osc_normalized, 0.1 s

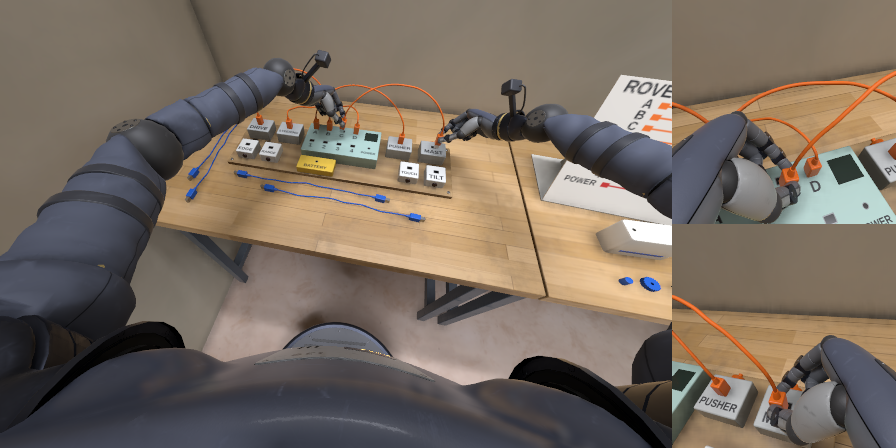R 685 -248 859, 5 70 -71, 99 -12 -5, 3, tips 15 35 124, 16 60 125, 7 45 63, -10 43 56, -22 42 51. L 730 36 862, -12 -58 -81, -99 13 6, 3, tips 15 -34 123, 16 -60 125, 6 -45 63, -10 -43 56, -22 -42 51. Base. Camera 118 5 1298, 51 4 -86, 8 -100 0

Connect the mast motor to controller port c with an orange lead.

[0.011, -0.004, -0.004, 0.000, 0.000, 0.000, 1.00, 0.000, 0.000, 0.000, 0.000, 0.000, 0.000, 0.000, 0.000, 0.000, 0.000, 0.000, 0.000, 0.000, 0.000, 0.000, 0.011, -0.004, -0.005, 0.002, -0.012, 0.002, 1.00, 0.000, 0.000, 0.000, 0.000, 0.000, 0.000, 0.000, 0.000, 0.000, 0.000, 0.000, 0.000, 0.000, 0.000, 0.000, 0.000, 0.000, 0.000]
